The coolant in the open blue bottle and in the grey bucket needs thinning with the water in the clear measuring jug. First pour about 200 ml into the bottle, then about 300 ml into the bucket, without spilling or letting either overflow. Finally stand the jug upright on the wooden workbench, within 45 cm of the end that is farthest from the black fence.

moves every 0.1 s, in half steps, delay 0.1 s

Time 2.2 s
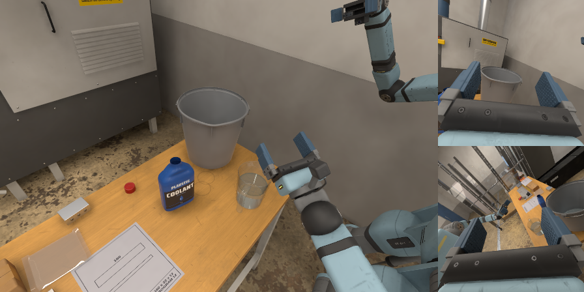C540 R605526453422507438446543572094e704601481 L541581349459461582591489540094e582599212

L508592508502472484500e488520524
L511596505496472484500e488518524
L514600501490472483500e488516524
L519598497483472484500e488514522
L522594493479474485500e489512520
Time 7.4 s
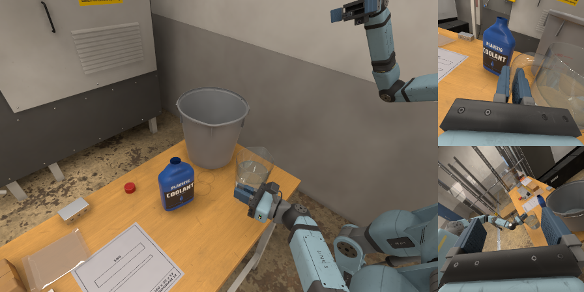C540 R605526453422507438446543572094e704601481 L522631355414504551551495586009e563604234

L452432453502498500500
L446438452498498501500
L440446450495496505500e483428467
L434450449490496508500e486430472
L434454451488496507500e492434473
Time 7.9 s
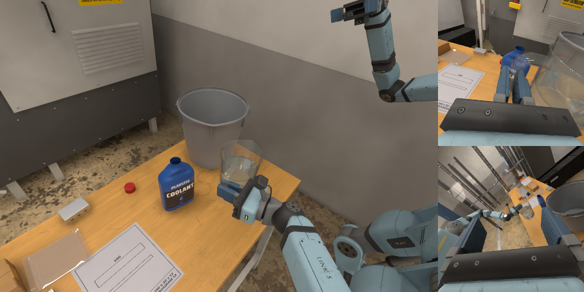C540 R605526453422507438446543572094e704601481 L508614342413504548548502587009e558584224

L429458454488496507500
L426464457487496509500
L421468460485496511500
L418472464481496510500
L416478471481498510500
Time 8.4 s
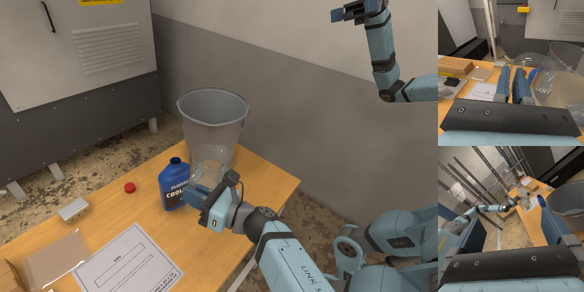C540 R605526453422507438446543572094e704601481 L487604329411503545544522587009e557570218

L414480481485498509500
L412486491488498507500
L415492502490498506500
L427498511495498503500
L440500516498500501500
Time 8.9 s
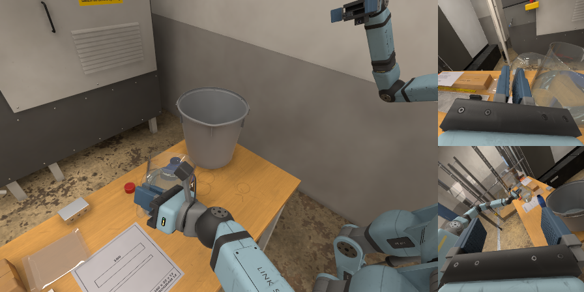C540 R605526453422507438446543572094e704601481 L462601325409503542539542582009e554572223

L459500517
L476498513
L492496508
hold
hold
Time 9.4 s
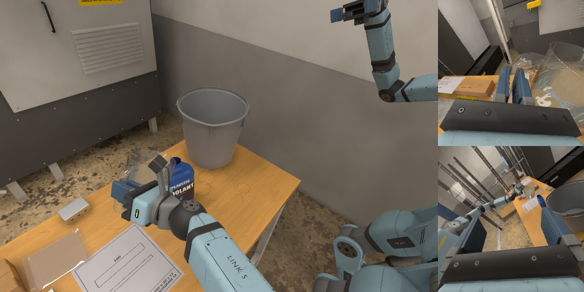C540 R605526453422507438446543572094e704601481 L451602328409503542539545581009e551578230

hold
L502496500
hold
hold
L504494501
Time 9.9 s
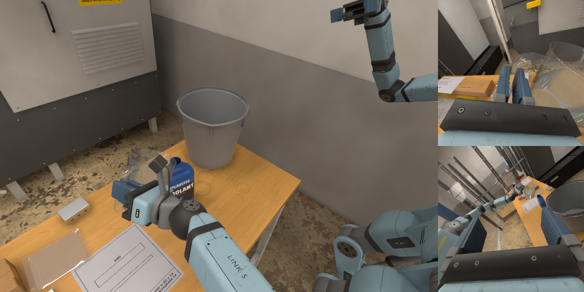C540 R605526453422507438446543572094e704601481 L451602328409503542539545581009e551578230

hold
hold
hold
hold
hold
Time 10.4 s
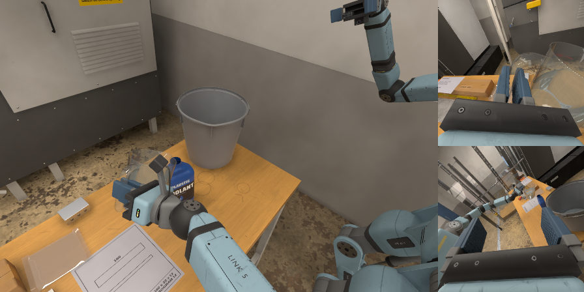C540 R605526453422507438446543572094e704601481 L451602329409503542539545581009e551578230

hold
hold
hold
hold
L504492501502500500500
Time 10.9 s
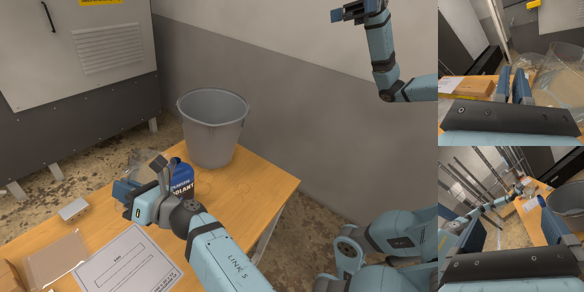C540 R605526453422507438446543572094e704601481 L451602328409503542539545581009e551578230

L505488503498500501500
L506490510495500503500
L508492516493500504500
L512496519493500504500
L512498519493500504500
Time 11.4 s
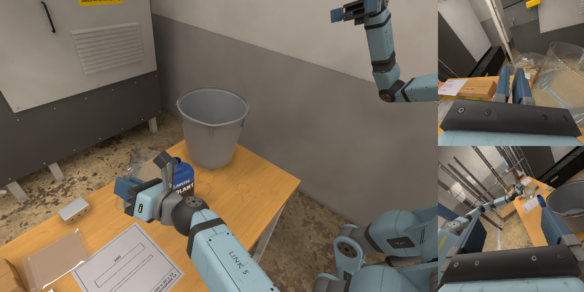C540 R605526453422507438446543572094e704601481 L453601330409503542537551577009e550577231

L512498517493500504500
L511496515493500504500
L507490512493500504500
L506484510493500504500
L506480508493500504500
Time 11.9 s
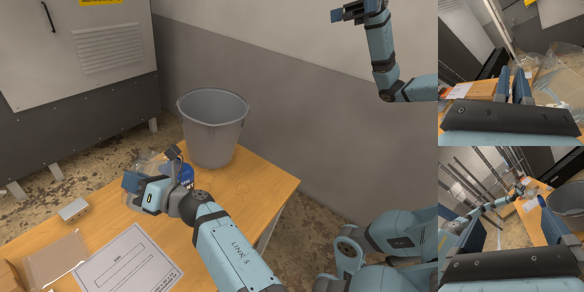C540 R605526453422507438446543572094e704601481 L455601335409503541534561572009e549578233

L507480506493500504500
L505482505493500504500
L503484505495500503500
L503488505498500501500
L503490503500500502500
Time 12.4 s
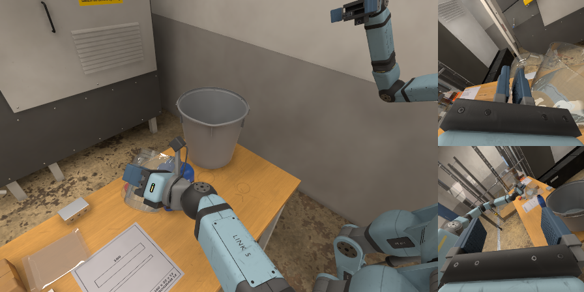C540 R605526453422507438446543572094e704601481 L456598337409504541532569565009e548576233

L503490503500500502500
L503492503500500502500
L503492503500500502500
L503492503
L503492503500500500500
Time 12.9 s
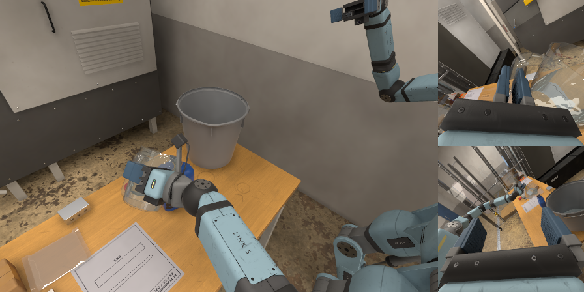C540 R605526453422507438446543572094e704601481 L456597337409503540530571563009e547576233

L503492503498500501500
L503492503
L503492503500500502500
L503492503498500501500
L501492502
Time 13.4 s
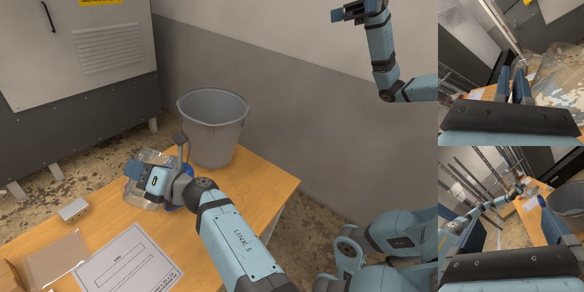C540 R605526453422507438446543572094e704601481 L456595338409503540529573561009e547576234

L501492502500500502500
L503492503500500502500
L503492503498500501500
L503492503
L503492503500500502500
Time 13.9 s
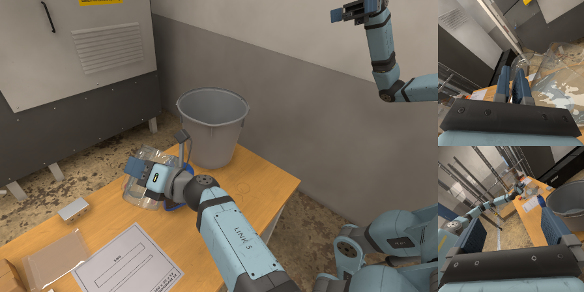C540 R605526453422507438446543572094e704601481 L457594339409503540528575559009e547575234

L501492502498500501500
L501492502498500501500
L503492503500500502500
L503492503500500502500
L503490503500500502500
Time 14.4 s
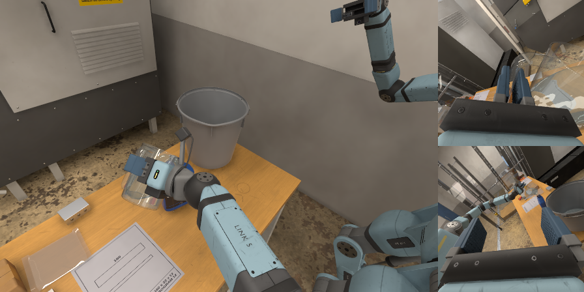C540 R605526453422507438446543572094e704601481 L457593339409503540527578557009e547575234

L503490503498500501500
L503490503
L503492503500500502500
L503492503500500502500
L503492503500500502500
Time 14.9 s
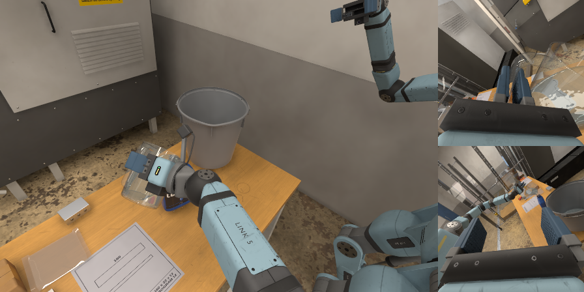C540 R605526453422507438446543572094e704601481 L457592340408503540526580555009e546574234

L502492500500500500500
L500500498502500499500
L499506494509500498500
L497514489516500494500
L494520484519500490500
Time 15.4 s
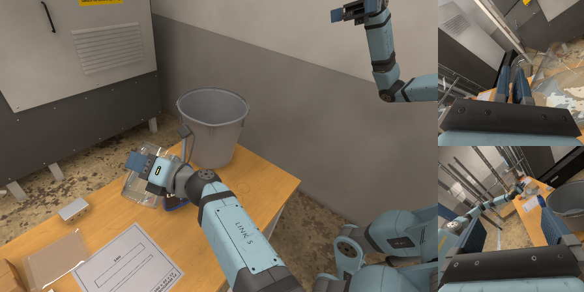C540 R605526453422507438446543572094e704601481 L457593340408502540526579556009e546574234

L491518477521500491500
L490510473521500491500
L489502469521500491500
L487494468518500492500
L490498475516500494500
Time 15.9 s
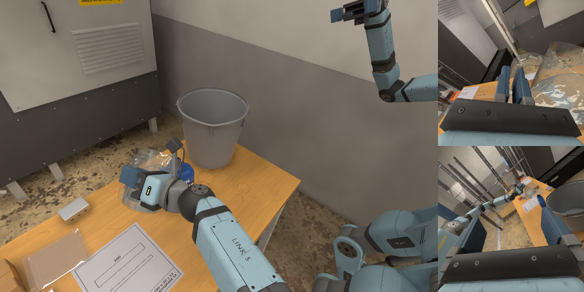C540 R605526453422507438446543572094e704601481 L454597333409503541533564569009e549575231

L494500484512498495500
L499502494507498498500
hold
L502496500
hold
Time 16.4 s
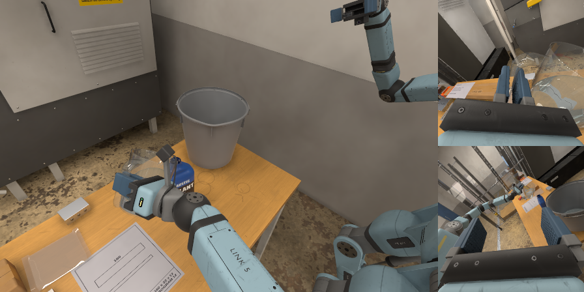C540 R605526453422507438446543572094e704601481 L453598330409503541535557574009e550575230

hold
hold
hold
hold
hold
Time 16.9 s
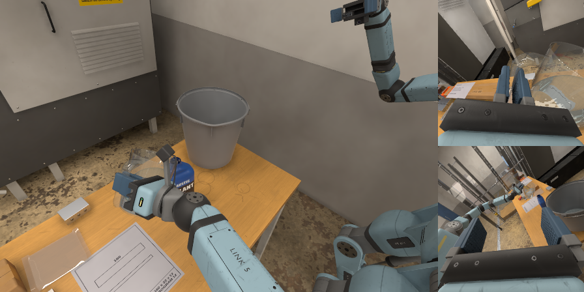C540 R605526453422507438446543572094e704601481 L453598330409503541535557574009e550575230

hold
hold
hold
hold
L503488511502502499500
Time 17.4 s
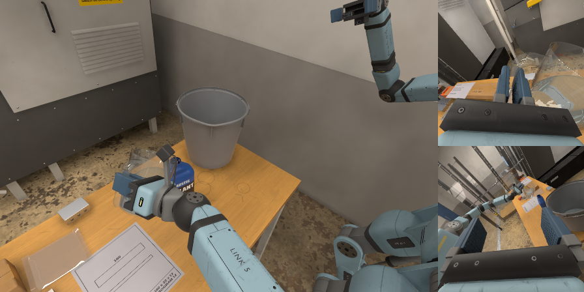C540 R605526453422507438446543572094e704601481 L453598330409503541535557574009e550575230

L504478524502504499500
L509468539502504499500
L511458554502506500500
L512448569502510500500
L513440579502514500500
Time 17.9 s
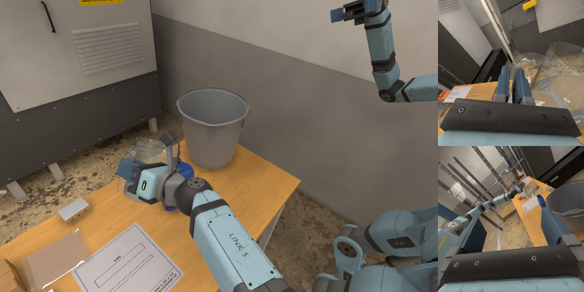C540 R605526453422507438446543572094e704601481 L454592338410504544538558572009e547575233

L514438584502516500500
L516440586502518500500
L516442586500518500500
L516444586500518502500
L518446587500518502500
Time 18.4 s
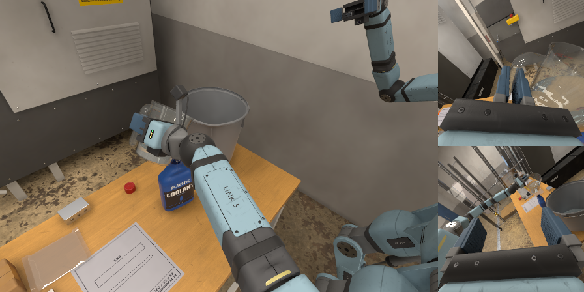C540 R605526453422507438446543572094e704601481 L458577361418504557548559565009e540574245

L519448589500520500500
L517450589500518500500
L517454591500518502500
L518460593500518502500
L518464595500518500500
